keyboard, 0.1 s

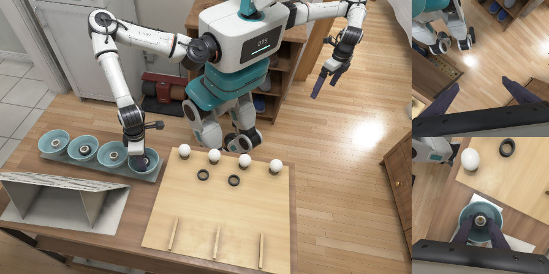R -213 860 532, -1 100 0, 12 0 -99, 44. L 547 772 868, 0 100 0, 79 0 61, 128. Base. Camera 935, 3 79 61, 100 -3 0

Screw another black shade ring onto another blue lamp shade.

R> e12 x10
